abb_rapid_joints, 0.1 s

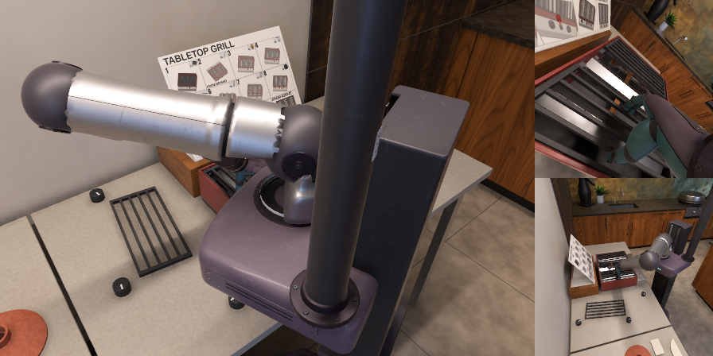R joints -26 80 -49 125 78 16 36, 287 -230 121, -2 -1 -100, -37 -93 2, 79, tips 15 -2 125, 23 92 125, 6 93 126, -10 42 56, -22 41 51. Torso joints 869. Base. Camera -151 461 833, 39 -67 -64, -86 -51 1
MoveAbsJ [-26.2,80.1,-49.4,124.7,77.5,15.6,36.4], vmax, fine, tool0;
g_MoveTo 79.2;
Set_thumb [15.0,-1.6,124.5];
Set_index [23.5,92.4,125.3];
Set_middle [6.1,92.7,125.6];
Set_ring [-10.3,42.5,56.1];
Set_little [-21.9,41.5,50.9];
Set_torso [869.1];
Set_base [0.0,0.0,0.0];

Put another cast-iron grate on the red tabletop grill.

MoveAbsJ [-25.8,80.0,-48.8,124.6,78.0,15.1,35.9], vmax, fine, tool0;
g_MoveTo 65.0;
Set_thumb [14.6,8.9,125.0];
Set_index [22.9,86.5,125.8];
Set_middle [6.1,87.2,125.6];
Set_ring [-10.5,42.7,56.0];
Set_little [-21.4,41.6,51.5];
